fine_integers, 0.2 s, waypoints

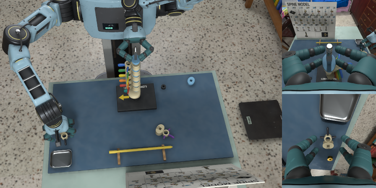R 550 -259 71, -11 -2 -99, 17 -99 0, 58, tips 19 -37 131, 19 37 131, -19 37 131, -19 -37 131. L 399 48 293, 87 0 -50, 0 -100 0, 19, tips 19 20 107, 19 -16 106, -19 -22 109, -19 22 109. Base. Camera 1106 1 1219, -53 5 -85, 8 100 1
55011,-25902,7101,31155,2691,-1713,5825,1870,-3716,13066,1857,3729,13093,-1857,3696,13122,-1857,-3665,13083,39896,4833,29289,27221,-81,15679,1911,1851,1978,10723,1857,-1553,10588,-1857,-2190,10891,-1857,2217,10909,0,0,0

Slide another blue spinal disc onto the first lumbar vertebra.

54998,-25889,7113,31122,2846,-1598,5826,1869,-3792,13050,1857,3803,13071,-1857,3715,13125,-1857,-3632,13076,39818,4849,28430,27240,-93,15647,1871,1852,1955,10698,1857,-1511,10508,-1857,-1522,10559,-1857,1528,10547,-22,21,0
